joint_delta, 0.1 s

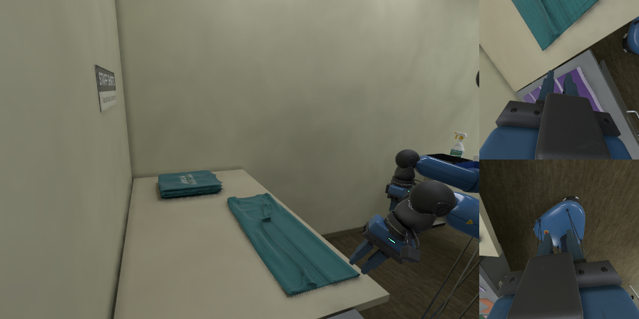R joints -15 -23 129 0 -106 40, 283 -160 121, 0 0 -100, -42 -91 0, 30. L joints 22 -20 131 10 -85 -111, 390 300 171, 47 0 -88, -88 -1 -47, 22. Torso joints 756. Base. Camera 416 899 571, 45 -85 -27, -88 -47 3

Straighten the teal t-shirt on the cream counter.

R453531477500491517500 L470524485472493586504 B500500500
